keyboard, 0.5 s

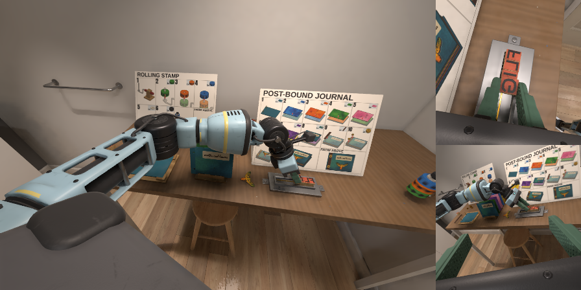R 367 146 -86, -32 28 90, 94 21 27, 110. L 271 423 339, 56 82 -9, -16 0 -99, 23. Base. Head 30 40. Camera 466, 0 64 77, 100 0 0

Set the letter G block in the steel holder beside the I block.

L> d1 f10 x23
